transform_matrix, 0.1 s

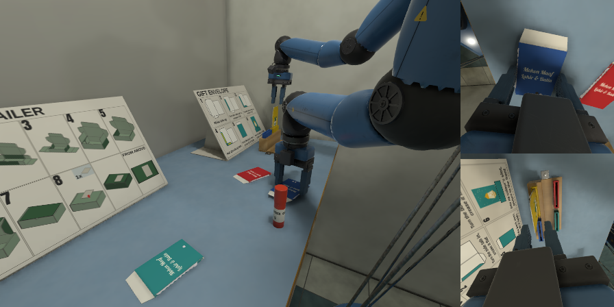R 642 -384 205, 6 2 -100, -96 -27 -6, 26. L 369 -35 20, 0 0 -100, 100 -3 0, 69. Base. Camera 126 468 321, 65 -68 -35, -73 -69 -2
right matrix: 0.275 -0.959 0.061 0.642 -0.961 -0.274 0.020 -0.384 -0.003 -0.064 -0.998 0.205; gripper: 0.026
left matrix: 0.034 0.999 0.001 0.369 0.999 -0.034 0.000 -0.035 0.000 0.001 -1.000 0.020; gripper: 0.069
base: 0.000 0.000 0.000

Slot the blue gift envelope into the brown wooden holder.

right matrix: 0.374 -0.908 0.190 0.613 -0.927 -0.364 0.086 -0.360 -0.009 -0.208 -0.978 0.206
left matrix: 0.160 0.987 0.012 0.373 0.987 -0.160 0.021 -0.039 0.022 0.008 -1.000 0.040; gripper: 0.064
